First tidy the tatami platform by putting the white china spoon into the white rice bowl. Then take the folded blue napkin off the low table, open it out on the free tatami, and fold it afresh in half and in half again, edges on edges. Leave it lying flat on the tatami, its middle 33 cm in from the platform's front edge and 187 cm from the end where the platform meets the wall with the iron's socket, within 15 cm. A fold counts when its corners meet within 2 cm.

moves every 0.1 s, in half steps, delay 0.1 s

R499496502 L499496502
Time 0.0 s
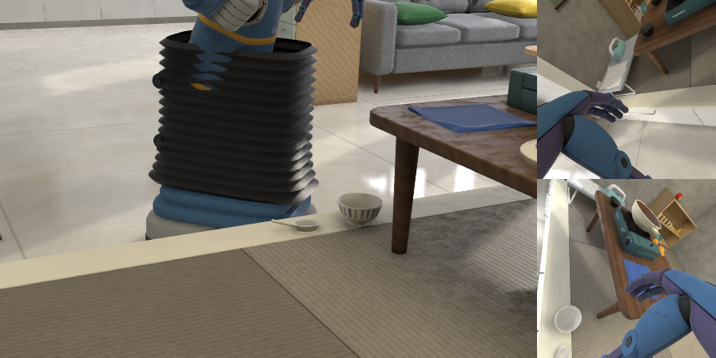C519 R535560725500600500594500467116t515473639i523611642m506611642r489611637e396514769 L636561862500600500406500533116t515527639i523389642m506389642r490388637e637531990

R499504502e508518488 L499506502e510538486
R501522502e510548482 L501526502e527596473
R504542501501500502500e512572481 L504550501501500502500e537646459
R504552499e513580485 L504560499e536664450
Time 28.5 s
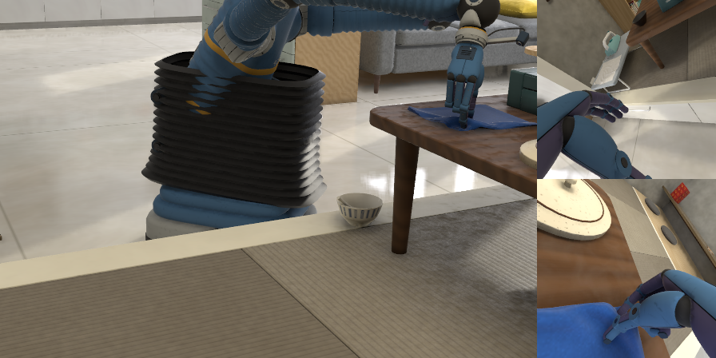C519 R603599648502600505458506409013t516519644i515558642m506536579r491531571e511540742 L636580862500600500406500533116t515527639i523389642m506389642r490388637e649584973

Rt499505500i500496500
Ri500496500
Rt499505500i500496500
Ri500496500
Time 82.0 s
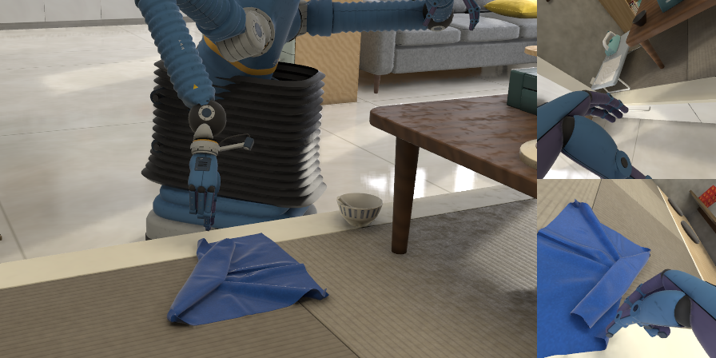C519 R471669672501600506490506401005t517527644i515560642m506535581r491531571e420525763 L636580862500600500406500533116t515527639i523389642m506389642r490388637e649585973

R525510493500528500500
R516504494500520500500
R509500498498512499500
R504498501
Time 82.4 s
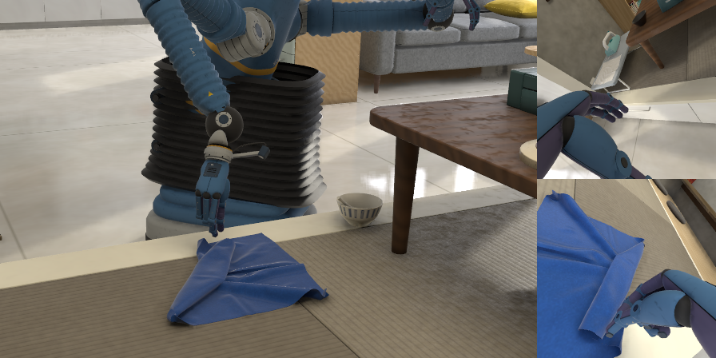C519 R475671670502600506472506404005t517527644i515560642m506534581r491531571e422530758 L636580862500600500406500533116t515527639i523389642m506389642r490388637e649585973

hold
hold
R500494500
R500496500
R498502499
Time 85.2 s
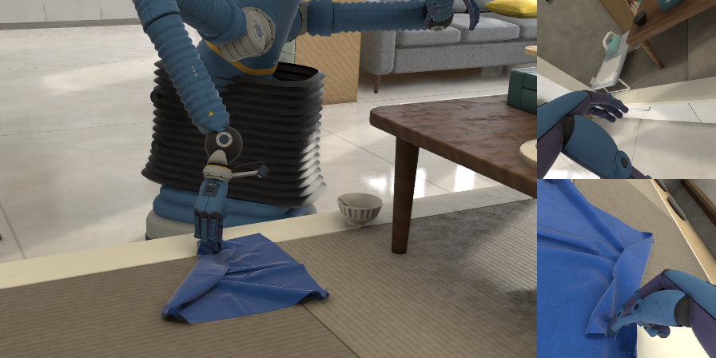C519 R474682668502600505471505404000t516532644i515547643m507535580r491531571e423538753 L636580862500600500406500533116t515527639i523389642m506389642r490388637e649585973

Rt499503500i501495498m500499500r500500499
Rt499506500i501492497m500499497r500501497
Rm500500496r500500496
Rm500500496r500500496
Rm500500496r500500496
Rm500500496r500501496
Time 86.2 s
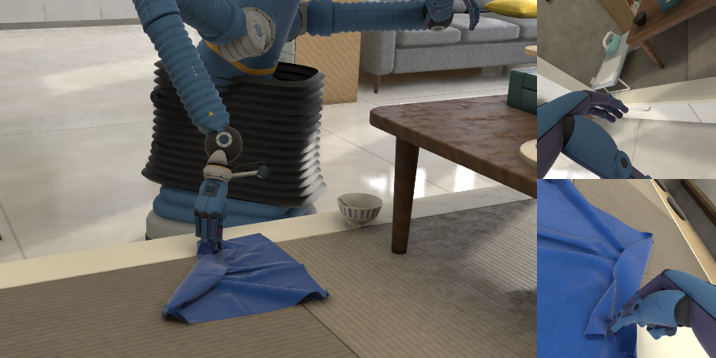C519 R474682668502600505471505404000t516531644i515545643m506536577r491533562e423538753 L636580862500600500406500533116t515527639i523389642m506389642r490388637e649585973

R489484501500496500500m500500496
R478466496499492502500
R469450493498488501500
R464442493498486499500
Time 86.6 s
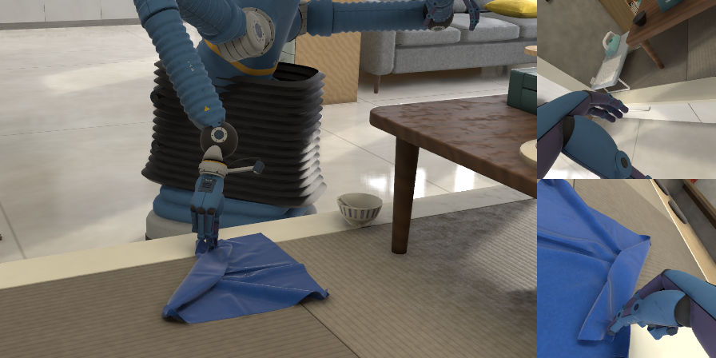C519 R471678667501600505475505403000t516531644i515545643m506536576r491534561e423535755 L636580862500600500406500533116t515527639i523389642m506389642r490388637e649585973

R466442494498486499500
R473454494498490499500
R482470497500494500500
R490484499
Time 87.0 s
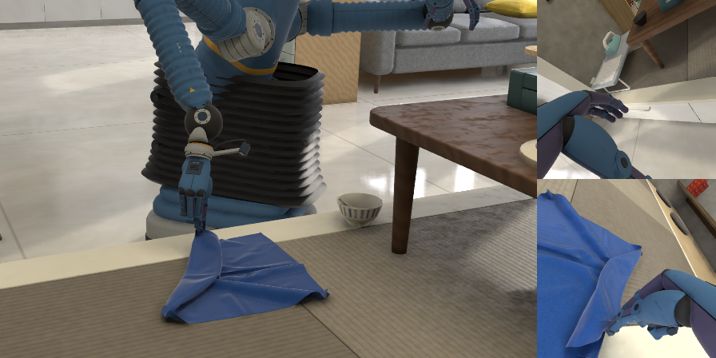C519 R465668666501600504483504401000t516531644i515545643m506536576r491534561e421526761 L636580862500600500405500533116t515527639i523389642m506389642r490388637e649585973

hold
R499496502
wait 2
R484496497500494500500
R467498492500488500500
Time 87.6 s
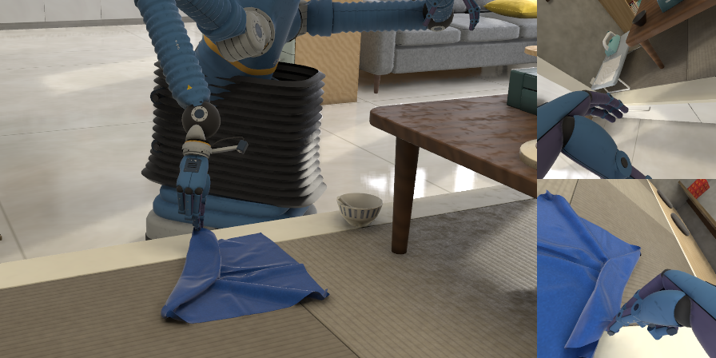C519 R464667666501600504484504401000t516531644i515545643m506536576r491534561e421525762 L636580862500600500406500533116t515527639i523389642m506389642r490388637e649585973

R436500483498480499500
R417502477498474499500
R429500481500478500500e518500489
R456498487500488500500e521502485
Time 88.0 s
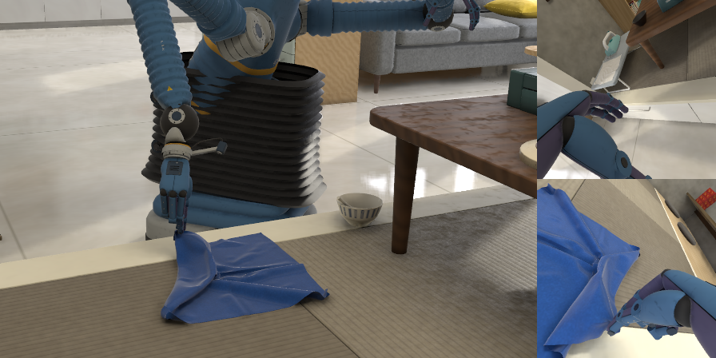C519 R453668662500600504498504400000t516531644i515545643m506536576r491534561e421524762 L636580862500600500406500533116t515527639i523389642m506389642r490388637e649585973

R473500492500492500500e524504484
R476502497500492500500m501500496e526504483
R475502494498494499500e530504482
R473500492498494499500e554498474
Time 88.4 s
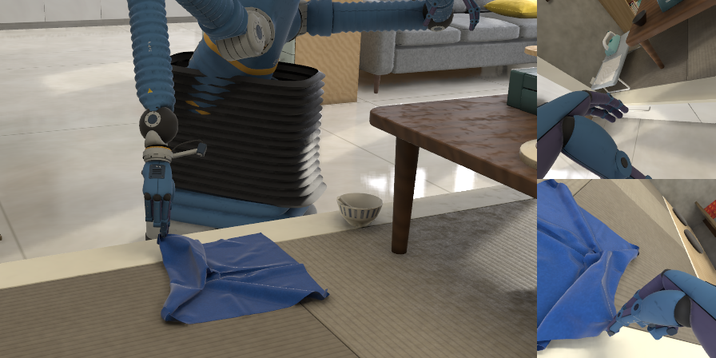C519 R445670660500600504506504400000t516531644i515545643m506536576r491534561e426523761 L636580862500600500406500533116t515527639i523389642m506389642r490388637e649585973

R471502493500492500500m500500496e582496464
R457510489500488500500e582510458
R441520486500484500500e554532460
R435528487500484500500e521546465
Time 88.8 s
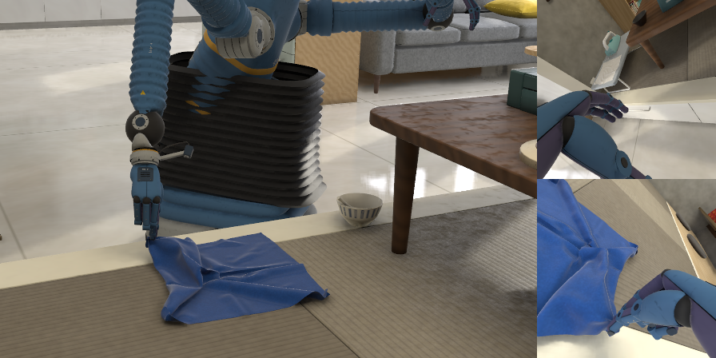C519 R438671658499600504512504401000t516531644i515545643m506536576r491534561e439521755 L637580862500600500406500533116t515527639i523389642m506389642r490388637e649585973

R439528486500486500500
R441526486498488499500
R445526488498488499500
R459520492500490500500
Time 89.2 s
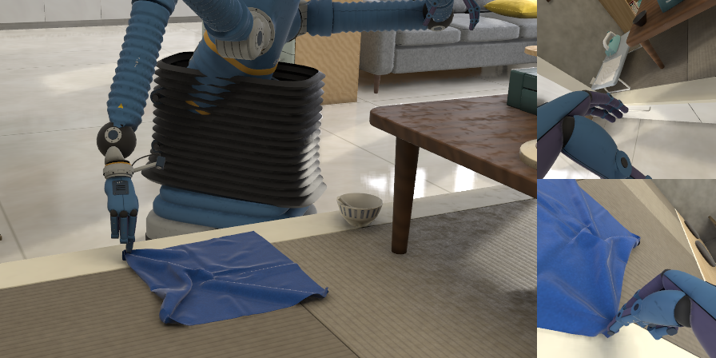C519 R425678655499600504523504403000t516531644i515545643m506536575r491534561e441530750 L636580862500600500405500533116t515527639i523389642m506389642r490388637e649585973

R473510494499494502500
R486502498
hold
hold
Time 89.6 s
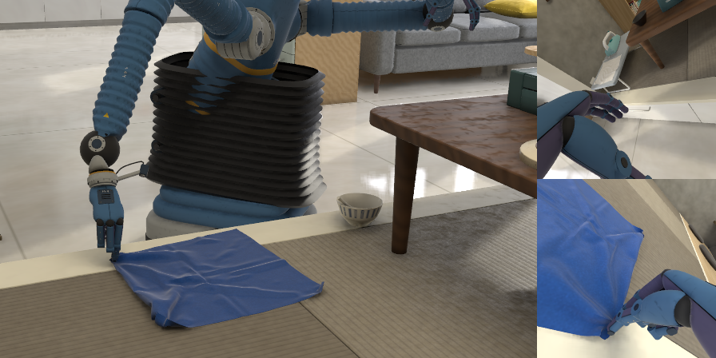C519 R419681653499600504528504404000t516531644i515545643m506536575r491534561e439535747 L636580862500600500406500533116t515527639i523389642m506389642r490388637e649585973

hold
R499498502
R499502502
R499502502
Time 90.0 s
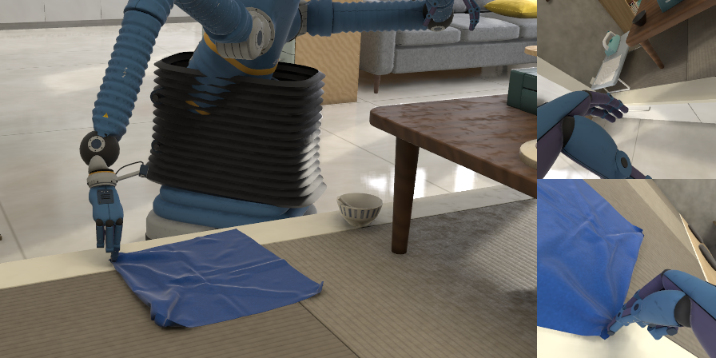C519 R419682653498600504528504404000t516531644i515545643m506536575r491534561e439535747 L636580862500600500406500533116t515527639i523389642m506389642r490388637e649585973

R500502500
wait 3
Ri501495497m500500497
Rt499502500i501501498m500499499r500499503
Rt499493501i500513500m500499502r500498507
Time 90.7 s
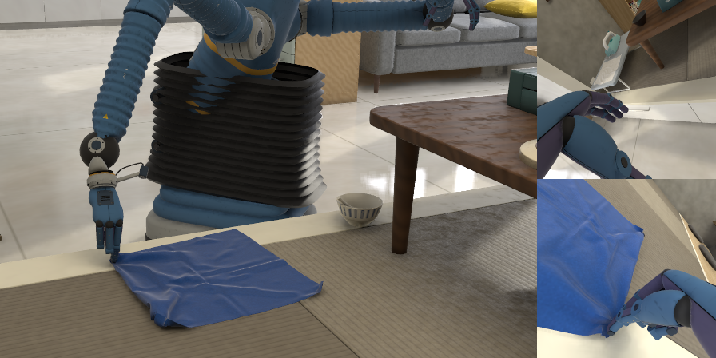C519 R419682653498600504527504404000t516530644i515544643m506536575r491534561e439536747 L636580862500600500406500533116t515527639i523389642m506389642r490388637e649585973

Rt498488500i499520500m500498505r500499507
Rt498487500i499517501r500499506
Rt499489499
Rt498491499i500503500
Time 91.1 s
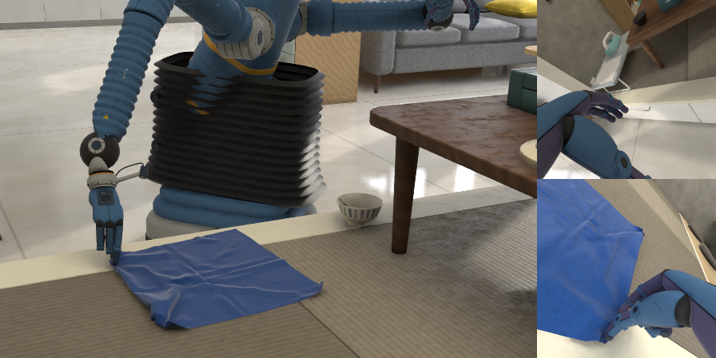C519 R419682653498600504528504404011t516522644i515562642m506534580r491532569e439536747 L636580862500600500406500533116t515527639i523389642m506389642r490388637e649585973

hold
Ri500503500
Rt498494500
hold
Ri500501501
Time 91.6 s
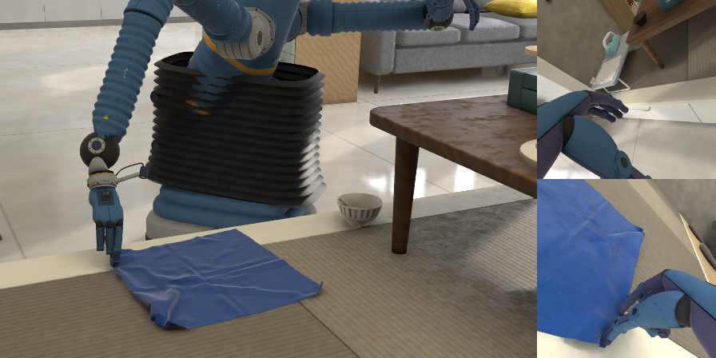C519 R419682653498600504527504404017t515517644i515565642m506533580r492531571e439536747 L636580862500600500406500533116t515527639i523389642m506389642r490388637e649585973

Rt499503500i500498500m501501499r500500499
Rt500507500i501495499m501500497r500500496
hold
R499488502t499498502i500504500r500500498
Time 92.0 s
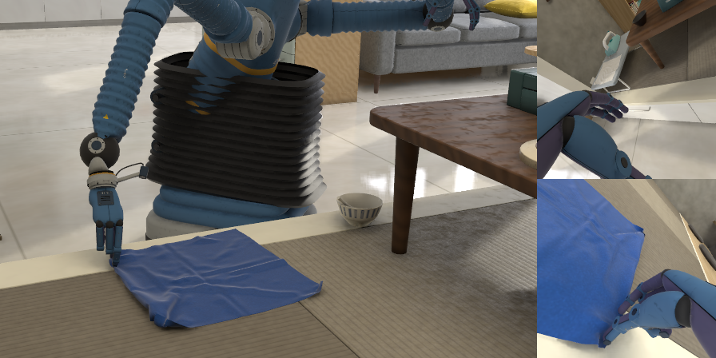C519 R419682653498600504527504404014t516519644i516562641m506533579r492531568e439536747 L636580862500600500406500533116t515527639i523389642m506389642r490388637e649585973

R501472502t499480502i499522502m500501500r500500502
R509442505t498466497i499534501m500501501r500500503
R520416508500498500500t499472496i500529500r500500503
R546424514500494500500t499482495i500515499m500500502
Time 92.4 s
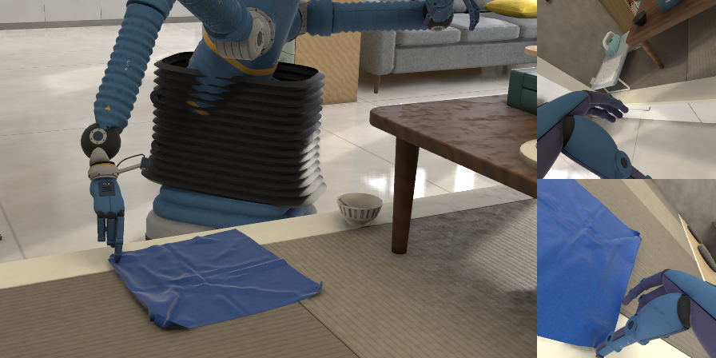C519 R420675653498600504528504404052t515495645i515590643m506534579r492531569e441531749 L636580862500600500406500533116t515527639i523389642m506389642r490388637e649585973

R575454523501492498500t500491497
R592484526501492498500
R597498525498492499500
R598506528498492499500
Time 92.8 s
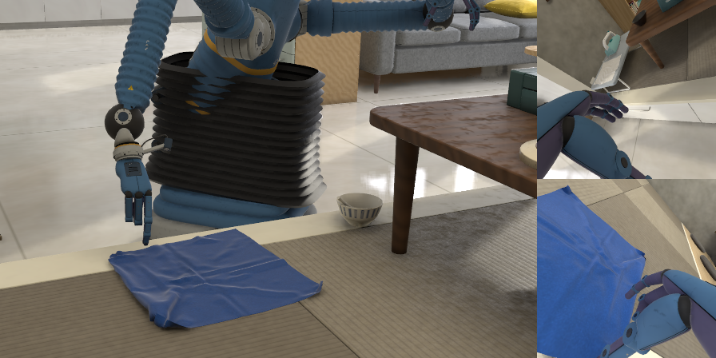C519 R436667657498600503533504406068t515483642i515599642m506534581r492531570e445521754 L636580862500600500406500533116t515527639i523389642m506389642r490388637e649585973

R598506528501490498500t500501499
R598506528501490498500
R598506528500492500500
R598506529498492499500
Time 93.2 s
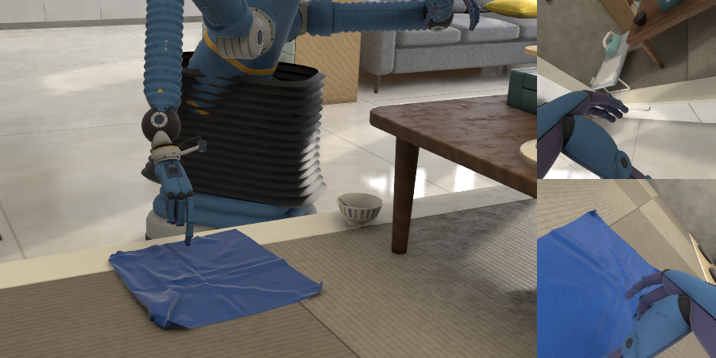C519 R457669663498600503539503408067t515484641i515599642m506534581r492531570e441518757 L637580862500600500406500533116t515527639i523389642m506389642r490388637e649585973

R598506529499490498500
R598508529501490498500
R598508528500490500500
R600508530500492500500
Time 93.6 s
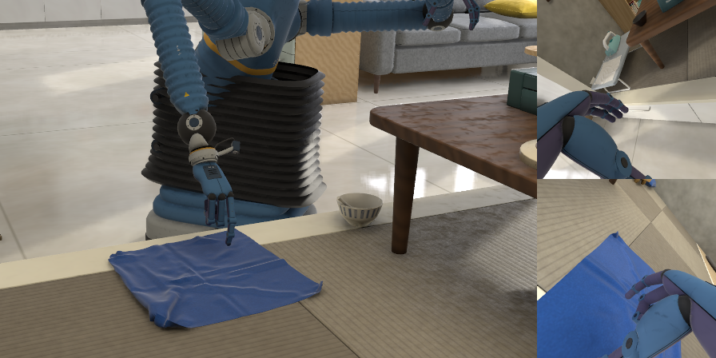C519 R478671668498600502545503411067t515484641i515599642m506534581r492531570e429524758 L636580862500600500405500533116t515527639i523389642m506389642r490388637e649585973

R596504527499492498500
R577504523499492498500
R550502515
R524498509500498500500
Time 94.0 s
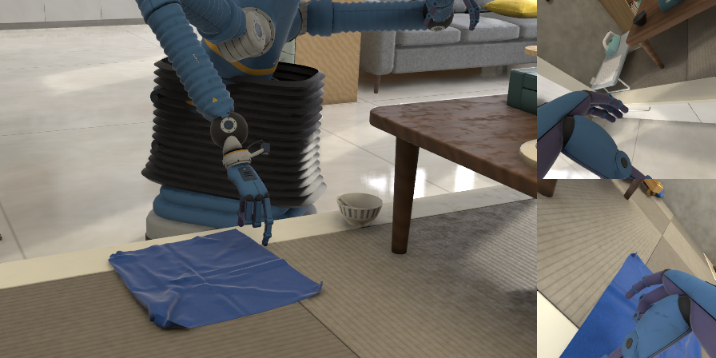C519 R496674673499600502550502413067t515484641i515599642m506534581r492531570e422533756 L636580862500600500406500533116t515527639i523389642m506389642r490388637e649585973

R507496504
hold
hold
R499500502
R499506502
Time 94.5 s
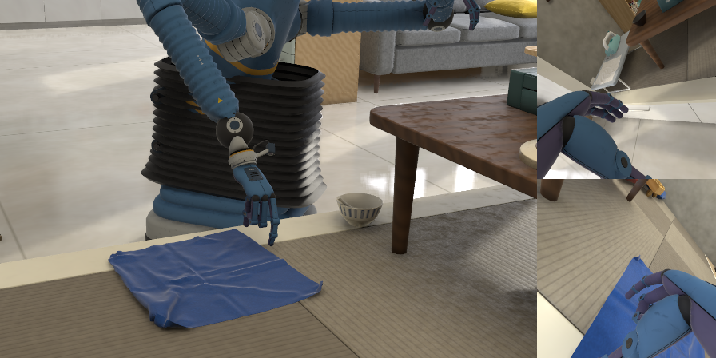C519 R498674674499600502550502413067t515484641i515599642m506534581r492531570e422534755 L636580862500600500406500533116t515527639i523389642m506389642r490388637e649585973

R499518502498500499500
R499528502496500499500
R499532502497500497500
R499528504497500497500
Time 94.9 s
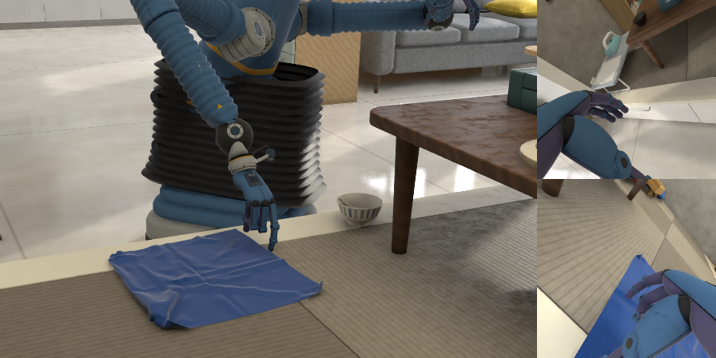C519 R498678674499600501550501413067t515484641i515599642m506534581r492531570e419540754 L636580862500600500406500533116t515527639i523389642m506389642r490388637e649585973

R499520504
R499510502
R498504501
Ri500501500
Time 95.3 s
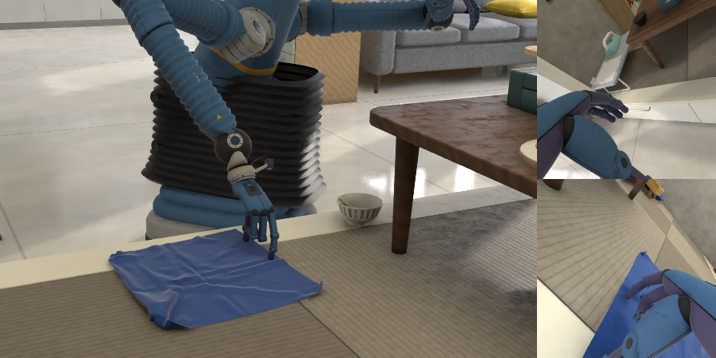C519 R498683674501600499550499414067t515484641i515598642m506534581r492531570e416546753 L636580862500600500406500533116t515527639i523389642m506389642r490388637e649585973

hold
hold
R505502504
R515502505500504500500
R533502510500506500500
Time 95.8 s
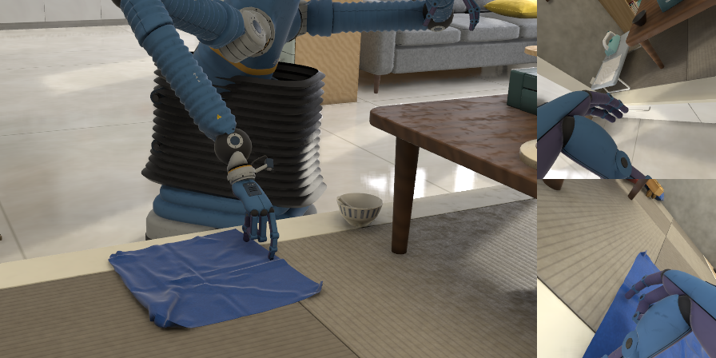C519 R498683674501600499550499413067t515484641i515598642m506534581r492531570e416546753 L636580862500600500406500533116t515527639i523389642m506389642r490388637e649585973

R547502512500508500500
R552502514500508500500t501500501
R554502514500508500500
R554502514500510500500i501500501
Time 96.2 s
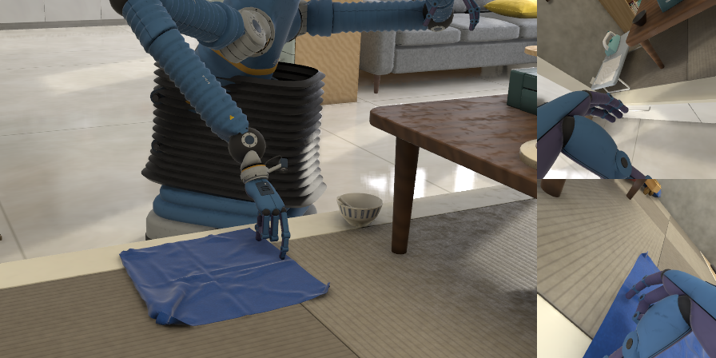C519 R506683676501600499545499411069t514483641i514599642m506534581r492531570e416551751 L636580862500600500406500533116t515527639i523389642m506389642r490388637e649585973

R552502514500510500500t502502501
R554502514500508500500
R552504516500508500500
R540504512500506500500t501505501i501495500m500501497r500501498
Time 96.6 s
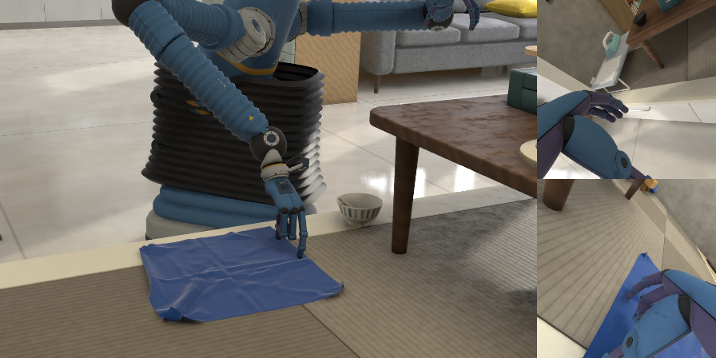C519 R517683678500600499539499408069t514483641i514599643m506534581r492531570e419556748 L636580862500600500406500533116t515527639i523389642m506389642r490388637e649585973

R526504510500504500500t501506501m500500496r500500496
Rm500500496r500500496
Ri501496501m500500496r500500496
Ri501497500m500500496r500501497
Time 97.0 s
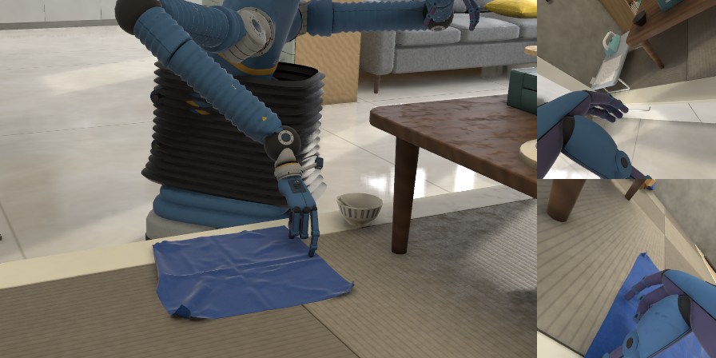C519 R523683679500600499536499407065t514485642i514596642m506534577r492531567e421560746 L636580862500600500406500533116t515527639i523389642m506389642r490388637e649585973

Ri501498500m500501497
R501504502t501502500i500499500m500501500r500501500
Rm500500502r500500502
R499500502t502504500i501498500e502516494
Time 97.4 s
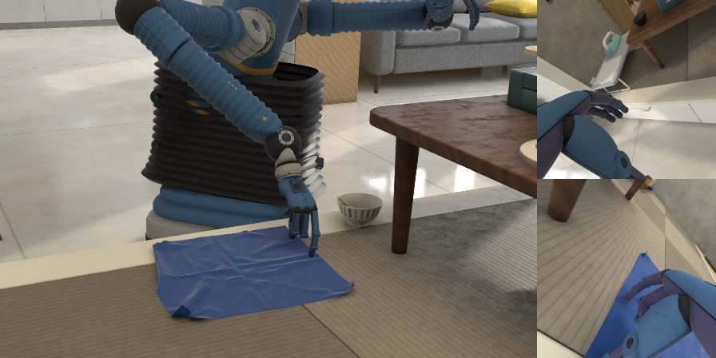C519 R523683679500600499536499407065t514485641i514595642m506535573r492533564e421560745 L636580862500600500406500533116t515527639i523389642m506389642r490388637e649585973

R496488501t501506501i501496501m501500500r499500500
R486470498t501506501i501495500m500500498r500501498
R466444494t500505501i500495500m500501497r500501497
R444430491t500503503i500496500m500501497
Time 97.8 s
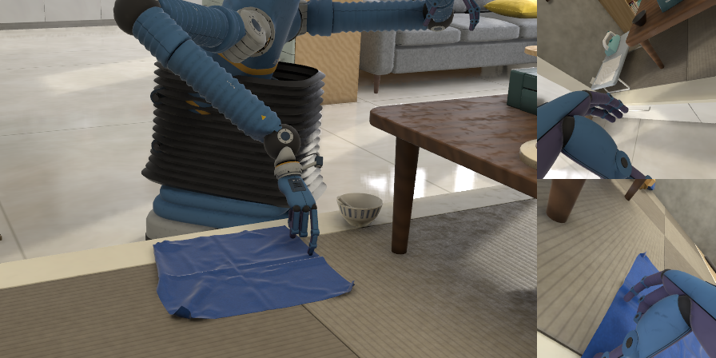C519 R522681679500600499536499407057t515491642i515591643m507535574r491533565e420559746 L636580862500600500406500533116t515527639i523389642m506389642r490388637e649585973

R420444488502500501500t500506499i500496500r500500498
R405472490t500501497m500499509r500498508
R398492490502500501500t500502498i500495500r500498508
R398498492502500501500t500505500i500493500m500499507e481468528
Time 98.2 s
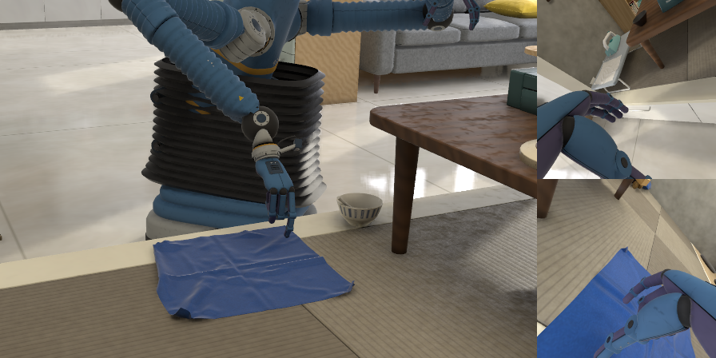C519 R507671677500600500536500407052t515494643i515586642m507535574r491532564e413546755 L636580862500600500406500533116t515527639i523389642m506389642r490388637e649585973

R398500492t500509501i500491500e484472524
R430498496502500501500t500509501i500490500e494484513
Rt500509501i500489500
Rt500510501i500489500
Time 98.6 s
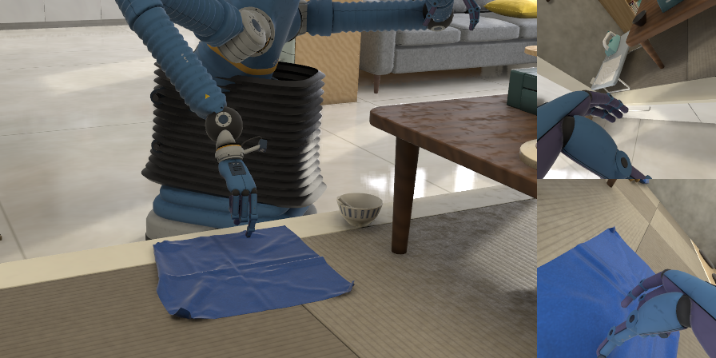C519 R488671675500600501536501407039t515501643i515576642m507534581r491531570e409539761 L636580862500600500406500533116t515527639i523389642m506389642r490388637e649585973

Rt499511501i500490500
Rt499512501i500495500
Rt499512501i500495500
R479496500t499501500i500498499
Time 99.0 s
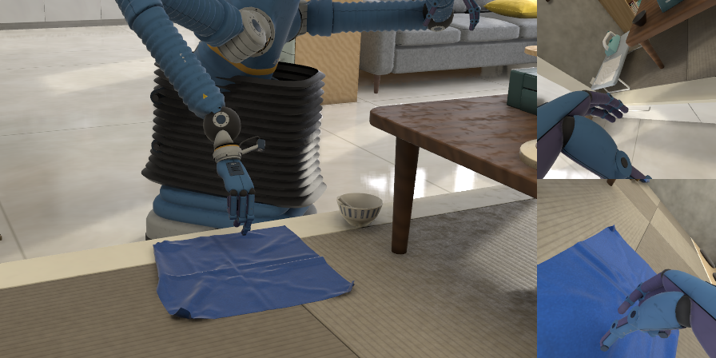C519 R488671675499600502536502407023t516512644i515563642m507536580r491531570e409538761 L636580862500600500406500533116t515527639i523389642m506389642r490388637e649585973

R451498498t498502500i500494498m500498498r500500498
R432498496500502500500i500499500m500498500r500500501
R428498495t499504500r500500501
R420498495502500501500t499504500r500500501
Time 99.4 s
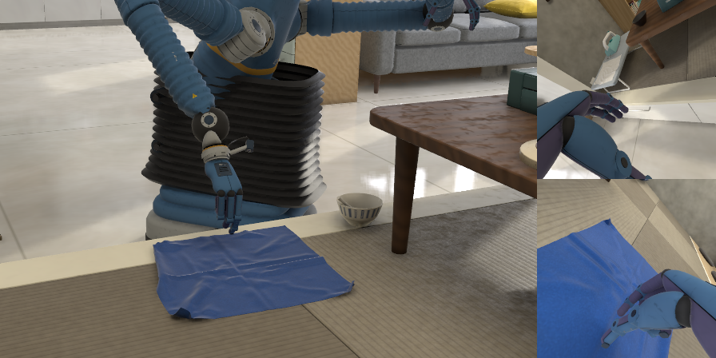C519 R479672674499600502536502407018t516514645i515559641m506536580r491531570e408536763 L636580862500600500406500533116t515527639i523389642m506389642r490388637e649585973

R406500493t499504500
R400500493502500501500t499504500
R404500494502500501500t499504500
R402498491t499504500
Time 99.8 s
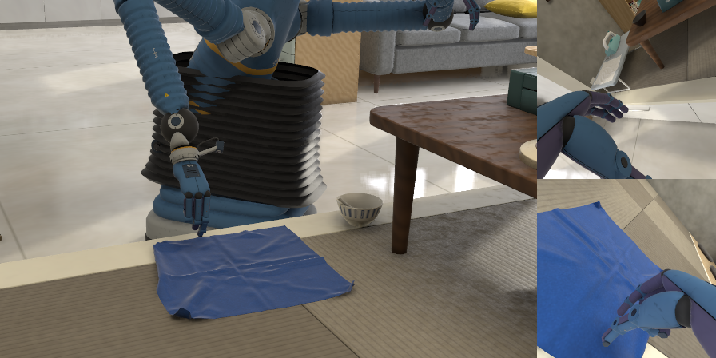C519 R461673673499600503536503407017t516516645i515560642m506536580r491531571e412528766 L636580862500600500406500533116t515527639i523389642m506389642r490388637e649585973

R402500493502500501500t499504500
R414500495t499504500
R438500498501500502500t498504500
R467498498t498504500
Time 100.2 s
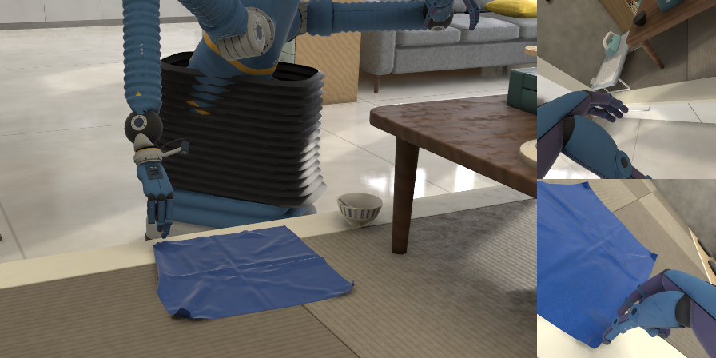C519 R441673671499600504536504407015t517518645i515560642m506536580r491531571e426520762 L637580862500600500406500533116t515527639i523389642m506389642r490388637e649585973

R485496500t499502500i500497499m500499500
Rt499503500i500496499m500499497r500501497 L499498502
R499496502t499502500i499500500m500499500r500500499
Rt499501500i499500500r500500501
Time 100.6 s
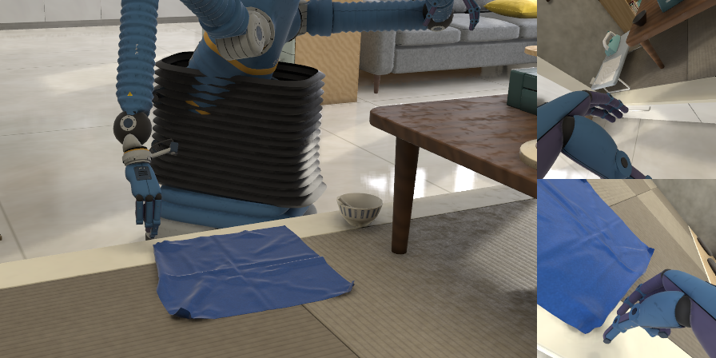C519 R437674671498600504536505407012t516520645i515558642m506536580r491532570e427520761 L636580862500600500406500533116t515527639i523389642m506389642r490388637e649585973

Rt499504500i500498499m500499498r500500499
Rt498502500i500501501m500498501r500500501
R502496501501502498500i500499500m500498500
R502498501502502494500t499503500i500498499m501499498r500500498
R500500500504504487500m501499496r500500496
